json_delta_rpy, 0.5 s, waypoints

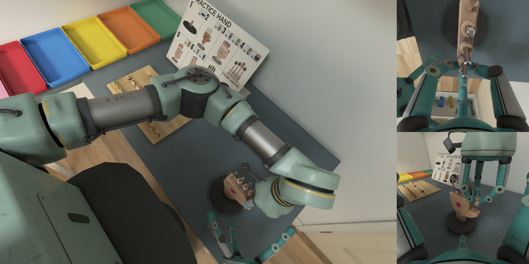R 357 -147 164, 76 64 0, 56 -66 -50, 142, tips 0 -109 127, 96 55 129, -96 55 129. L 420 -146 145, 0 0 -100, 81 58 0, 11, tips 0 14 146, 12 -7 146, -12 -6 146. Base. Camera 199 -54 690, 38 29 -88, 75 -65 11

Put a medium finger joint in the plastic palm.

{"right": {"position": {"x": 0.1, "y": 0.2, "z": 0.0}, "rotation": {"roll": -0.1, "pitch": 0.0, "yaw": 0.0}, "thumb": {"thumb_x": 0.0, "thumb_y": -0.1, "thumb_z": -0.1}, "index": {"index_x": -0.3, "index_y": -0.2, "index_z": 0.3}, "middle": {"middle_x": 0.3, "middle_y": -0.2, "middle_z": 0.3}}, "left": {"position": {"x": -0.1, "y": -0.1, "z": 0.1}, "grip": 0.14, "thumb": {"thumb_x": 0.0, "thumb_y": 4.1, "thumb_z": 0.1}, "index": {"index_x": 3.4, "index_y": -1.7, "index_z": 0.4}, "middle": {"middle_x": -3.1, "middle_y": -2.2, "middle_z": 0.3}}, "base": {"forward": -0.1, "left": 0.1, "turn_left": 0.0}}
